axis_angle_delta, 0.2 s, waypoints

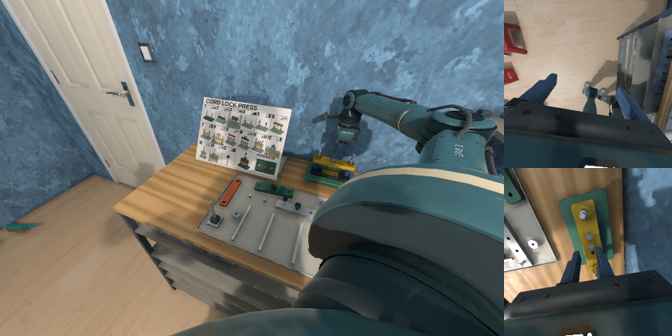R 317 -711 957, 0 0 -100, 43 -90 0, 28. L 365 300 1076, 17 3 -99, 17 -99 0, 110. Base. Head -42 38. Camera 94 -58 1359, 58 -53 -62, -67 -74 0

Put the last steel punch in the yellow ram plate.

right position: -1.9 2.9 0.3; rotation: 0.87 0.47 0.12 0.2
left position: 0.0 0.0 0.0
base: 0.0 0.0 0.0
head: 0.1 0.0
